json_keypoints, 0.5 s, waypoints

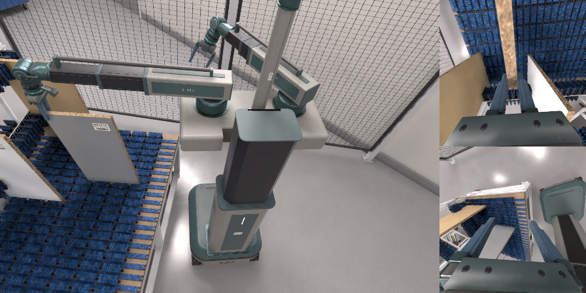R 465 202 1136, -10 38 -92, -45 -84 -30, 80. L 111 864 1115, 0 0 -100, -98 19 0, 19. Camera -801 306 2076, 60 -14 -79, -10 -99 10
{"right": {"points": [476.9, 156.0, 1245.8, 487.9, 243.7, 1150.6, 442.8, 160.0, 1120.5]}, "left": {"points": [111.4, 863.5, 1235.3, 91.9, 867.4, 1115.4, 130.0, 860.0, 1115.2]}}

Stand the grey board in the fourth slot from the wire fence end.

{"right": {"points": [477.0, 156.5, 1245.7, 488.1, 244.3, 1150.5, 442.8, 160.3, 1120.4]}, "left": {"points": [107.3, 841.5, 1235.6, 96.5, 843.7, 1115.7, 116.1, 839.9, 1115.5]}}
